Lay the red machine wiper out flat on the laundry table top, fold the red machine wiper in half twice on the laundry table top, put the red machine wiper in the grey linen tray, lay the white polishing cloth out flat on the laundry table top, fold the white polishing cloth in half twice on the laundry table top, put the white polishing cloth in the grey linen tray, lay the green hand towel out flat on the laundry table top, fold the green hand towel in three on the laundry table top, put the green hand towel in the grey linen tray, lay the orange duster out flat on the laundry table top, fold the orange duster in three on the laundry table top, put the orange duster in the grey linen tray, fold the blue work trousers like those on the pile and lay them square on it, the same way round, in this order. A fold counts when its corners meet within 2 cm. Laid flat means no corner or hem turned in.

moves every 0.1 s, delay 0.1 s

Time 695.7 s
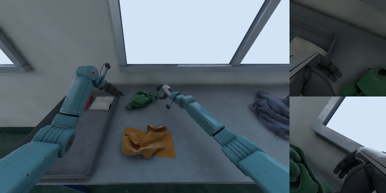C540 R526609388458575551476437573043t515518624i521576625m504576625e583587281 L460595368577564500552438441043t515482624i521424625m504424625e424581288 E500540

hold
hold
hold
R500500500
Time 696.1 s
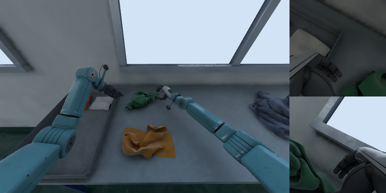C540 R526612390457574551476436573043t515518624i521576625m504576625e584584283 L460597369579561503553433448043t515482624i521424625m504424625e425581288 E500540

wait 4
R499500499
hold
hold
hold
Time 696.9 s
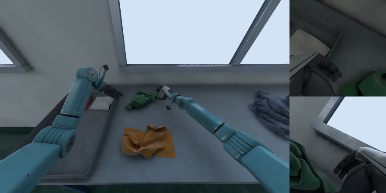C540 R526612389457574551476436573043t515518624i521576625m504576625e584584283 L460597369579561503553433448043t515482624i521424625m504424625e425581288 E500540

R495500501501504498500 L504505503498500501500t501498500i500501500
R493502503502510496500 L508510506496499501500m500501500e504492506
R494506505501513495500 L511512507495498501500t500497500i500502500e503489507
R496506506501514495500 L510511507495498501500t500492499i500505499m500503499e502488507
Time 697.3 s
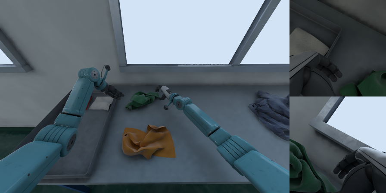C540 R524612390462575555478435573043t515518624i521576625m504576625e577591280 L461599370579561501554432450042t515481624i521425625m504424625e426580289 E500540

R495506506501514495500t500499500 L510511508496498501500t500501500i499500500m500499500e506489508
R494507506501514495500 L510511508496498501500t500495500i500503500m500502500
R494506506501509496500 L512509505t500502501i500500501m500500501
R495504506e487496504 L514506502t500498500i500501500
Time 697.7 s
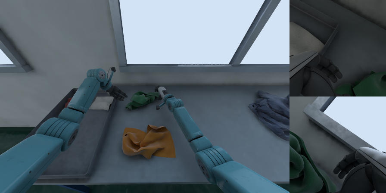C540 R523615393480576562490436576043t515517624i521576625m504576625e555597276 L466604373578562499556429457035t515477624i521428625m504426625e430575293 E500540

R497502507e499493508 L514506501t500502500i500499500m500501500
R497501508e500492508 L514506501
R498501508e500492508 L512504501
R499500507e501492508 L509502501
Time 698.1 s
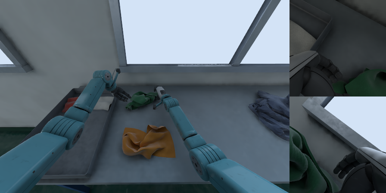C540 R521616396482576562490435576044t515517624i521576625m504576625e554595279 L471606374578563499556429457036t515478624i521428625m504427625e432575293 E500540

R500499507e502493507 L508500500
R500499506e502493507 L508500500
R500500506e501492507 L507501501
R500500506e500492507 L507500501
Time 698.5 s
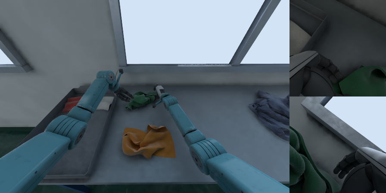C540 R521615399482576562490435576044t515517624i521576625m504576625e555592282 L475607374578563499556430457036t515479624i521427625m504427625e434575293 E500540

R501500507e500492508 L508499500
R502500507e501492508 L510499500
R503499507e502491508 L511498501
R503499506e502491507 L511498501
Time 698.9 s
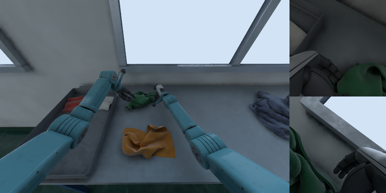C540 R522616402482576562490435576044t515517624i521576625m504576625e555587285 L479607374578563499556429457037t515479624i521427625m504427625e437574294 E500540

R502499504e501494505 L507499500
Re500498502
hold
hold
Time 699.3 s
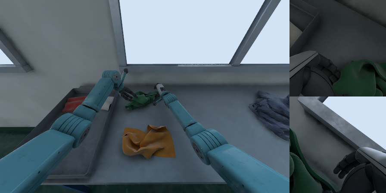C540 R523615403482576562490435576044t515517624i521576625m504576625e555586287 L482606374578563499556430457037t515479624i521427625m504427625e438574294 E500540

hold
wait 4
R500499499t501501500 L494500499
R501498499t501506500i500496500m500498500 L489501499
R501497498t500502500i500498500 L486502499
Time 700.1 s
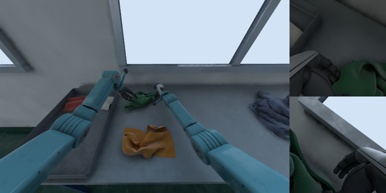C540 R522615403482576562490435576044t515517624i521576625m504576625e555586286 L481606374578563499556430457037t515479624i521427625m504427625e438574294 E500540

R501497498t500506500i500493500m500493500 L487502500
R501499497t500504500i500496500m500490500 L487501500
R501501496t500506500i500494500m500494500 L487500500
R501502496t500510500i500491500m500495500 L487499500
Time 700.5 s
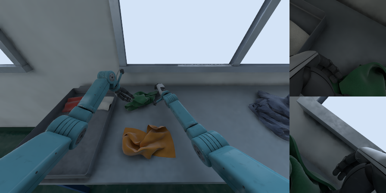C540 R523614402482576563490435576030t515524624i521570625m504567625e557588285 L474607374578563499556430457037t515479624i521427625m504427625e434575293 E500540

R501502496t500511500i500489500m500495500 L488499500
R501502497t500509500i500495500 L493500500
R501502498t500504500i500495500m500495500 L497500500
R500502498t500504500i500495500m500495500
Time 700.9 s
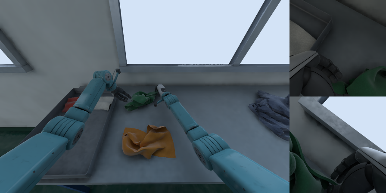C540 R523615400482576562490435576012t515534624i521560625m504562625e558589284 L471607374578563499556430457037t515479624i521427625m504427625e432575293 E500540

R500502498t500504500i500495500m500495500
Rt500504500i500494500m500495500
Rt500505500i500494500m500495500
Rt500506500i500493499m500495500
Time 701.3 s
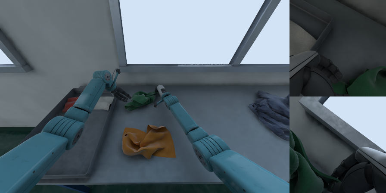C540 R523615400482576562490435576003t516537625i521555626m504556625e558590283 L470607374578563499556430457037t515479624i521427625m504427625e432575293 E500540

Rt500508499i500492498m500495500
Rt500504499i499495499m500494500
Rm500494499
Rt501516495i498489496m500496497
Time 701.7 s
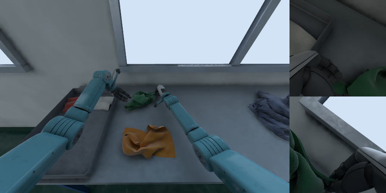C540 R523615400482576562490435576000t515536626i522552626m504551627e558590283 L470607374578563499556430457037t515479624i521427625m504427625e432575293 E500540

Rt503528489i498483493m501494495
Rt504536484i498478490m501491494
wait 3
Ri498479490 L502503503
L504506505
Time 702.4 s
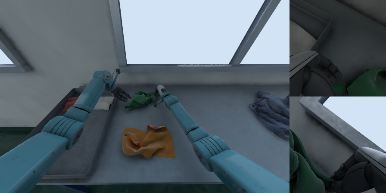C540 R523615400482576562490435576000t514538626i521550626m504551625e558590283 L470607374578563499556430457037t515479624i521427625m504427625e432575293 E500540

L506508505
L507507504
L509504502
L510502501500500500500
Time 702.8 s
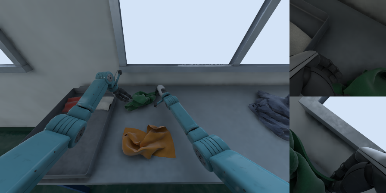C540 R523615400482576562490435576000t514538626i521550626m504551625e558590283 L473609376578563499556429457037t515479624i521427625m504427625e434574294 E500540

L511501500
L511501500
L511501500
L511501500
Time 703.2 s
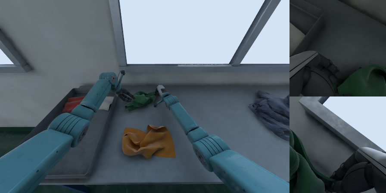C540 R523615400482576562490435576000t514538626i521550626m504551625e558590283 L477610376578563499556429457037t515479624i521427625m504427625e438573294 E500540

L510498499
L507496498
L505495498
L505495498t500499500i500501500m500502500
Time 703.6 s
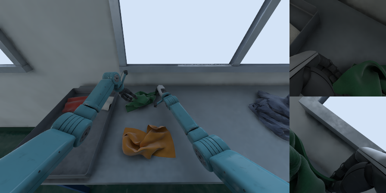C540 R523615400482576562490435576000t514538626i521550626m504551625e558590283 L481609376578563499556429457037t515479624i521427625m504427625e439573294 E500540

L504494498t500496500i500502500m500501500
L503494498t501491498i500505499m500502499
L502494498t501485497i500509498m500504499
L502494499t500502500i500501500m500501500
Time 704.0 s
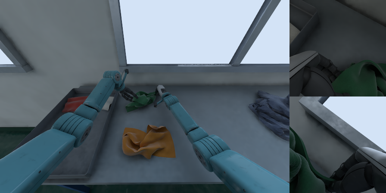C540 R523615400482576562490435576000t514538626i521550626m504551625e558590283 L483607375578563499556430457028t516472623i521431625m504429625e440573294 E500540

L501496499t500502501i500499501
Lt499508502i500496501m500499501
hold
hold
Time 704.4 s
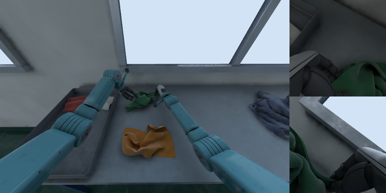C540 R523615400482576562490435576000t514538626i521550626m504551625e558590283 L483605374578563499556429457029t515474624i521431625m504429625e440573294 E500540

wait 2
L499501501t500496500i500502500m500503500
L499502502t500494500i500507500m500505500
L499502502t500494500i500509500m500505500
L500502502t500495500i500504500m500505500
L500502501t500496500i500505500m500505500
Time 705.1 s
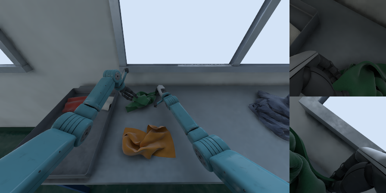C540 R523615400482576562490435576000t514538626i521550626m504551625e558590283 L483606375578563499556429457019t515470624i521437625m504434625e440572295 E500540

L499502501t500496500i500504500m500505500
L498502501t500496500i500505500m500505500
L498502501t500496500i500505500m500505500
L499501501t500495500i500505500m500505500
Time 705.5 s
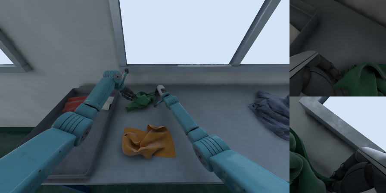C540 R523615400482576562490435576000t514538626i521550626m504551625e558590283 L482607375578563499556429457009t515465625i521442625m504440626e440572295 E500540

L499501501t500495500i500505500m500506500
Lt500495500i500506500m500506500
Lt500494499i500506499m500506499
Lt500491499i500508498m500507499
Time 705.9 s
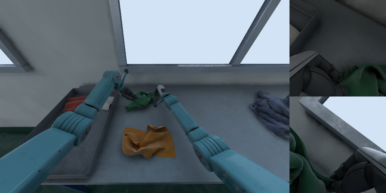C540 R523615400482576562490435576000t514538626i521550626m504551625e558590283 L482607376578563499556429457003t515463625i521445626m504445626e440572295 E500540

R501499499499500500500 L499499500500501500500t500495499i500506499m500505499
R502493496497499501500 L498495500502505503500t501484495i499511496m500506497
R504487493495497501500 L498490500505510506500t502472489i497518492m501510494
R504484492494496500500 L498487499507512508500t504464484i497522490m501513493
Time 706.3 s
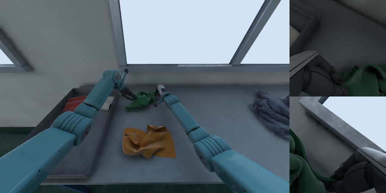C540 R524614399480577560490437577000t514538626i521550626m504551625e562590283 L481606376576565497556432453001t515464626i522449626m504447627e439571295 E500540

R503484491494496500500 L497487498507513508500t503464484m501513493
R502484491494496501500 L497488498507513507500
R503483492494496501500e522490505 L498488498507513507500
R504483492494495500500e521488506 L499487498507512507500
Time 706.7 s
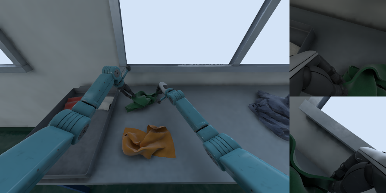C540 R525607395477582552486444582000t514538626i521550626m504551625e571588284 L480601375567573490552444436000t515463626i521450625m502448627e437570296 E500540

R503485492494496500500 L498488499506511507500i498521490
R501491495496497500500 L498493499504507504500
L498497500501503502500
hold
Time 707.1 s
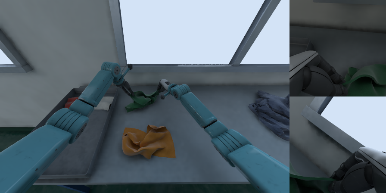C540 R526602392475585545481450584000t514538626i521550626m504551625e575585286 L479597374560579488547453426000t515463626i521450626m502448627e436569296 E500540

L501500500
hold
hold
hold
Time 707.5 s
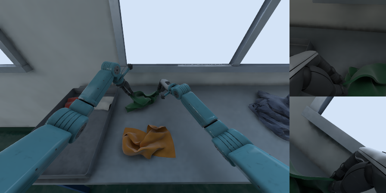C540 R526602392475585545481450584000t514538626i521550626m504551625e575585286 L479597374559580487547453426000t515463626i521450626m502448627e436569296 E500540

R502488495498499501500 L499488500505506502500
R503476491497498501500 L498476500509511505500
R504469489497498500500 L496471499511513507500
R503470490497497500500 L496472499511513507500
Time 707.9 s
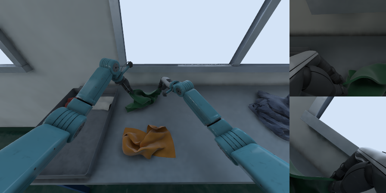C540 R527596389473586543480452585000t514538626i521550626m504550625e577584286 L478591374554583488541461418000t515463626i521450626m502448627e435568296 E500540

R503470490497497501500 L495472499511514506500e486492502
R502469490497497501500 L495471499511514506500
R503468490497498501500 L496472498511513506500
R503469490496498500500 L497472498511513506500
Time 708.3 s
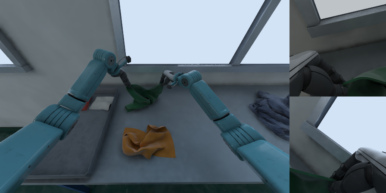C540 R528583385471588538477455586000t514538626i521550626m504550625e581579287 L476580374544590493527479406000t515463626i521450626m502448627e430565297 E500540

R503471490496497500500 L497473498510514507500
R503470490497497500500 L496472498511514506500
R501464489498498501500 L498467495512513504500
R500458487498498501500 L498461492512512502500
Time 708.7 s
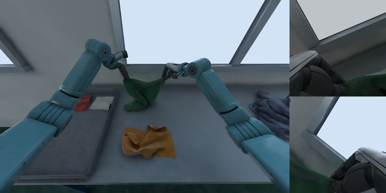C540 R529570380469589533474459587000t514538626i521550626m504550625e584574290 L474568373535594500508497400000t515463626i521450626m502448627e426562297 E500540

R499455486498498501500 L498458492513512501500
R499455485498498501500 L498458493513512501500
R499455485 L498459492513512501500
R500455486498498500500e502472508 L499459492513512501500
